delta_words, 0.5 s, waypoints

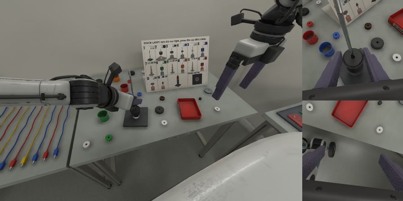R 282 265 311, 0 100 0, 90 0 43, 128. L -77 362 360, 29 71 64, 91 0 -42, 49. Base. Head -25 46. Camera 496, 0 72 70, 100 0 0

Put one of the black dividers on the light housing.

R right 0 L down 35 tipaway 0 close 4 B500500500
